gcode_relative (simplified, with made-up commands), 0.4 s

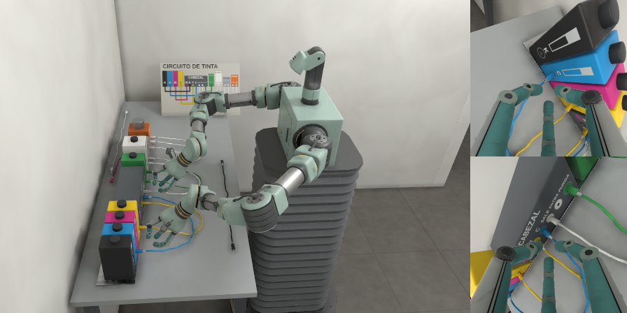R 601 0 112, 64 1 -77, -77 0 -64, 24, tips 0 -20 147, 17 10 147, -17 10 147. L 602 303 114, 64 0 -77, 77 0 64, 24, tips 0 20 147, 17 -10 147, -18 -10 147. Base. Camera 470 1367 1181, -11 -82 -56, -99 10 4

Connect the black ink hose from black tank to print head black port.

T1 G91 G1 X-38.7 Y-47.2 Z3.1 A0.0 B0.1 C-13.0 S23.6
T2 G91 G1 X-39.8 Y-2.3 Z2.9 A0.1 B-0.1 C13.0 S24.0
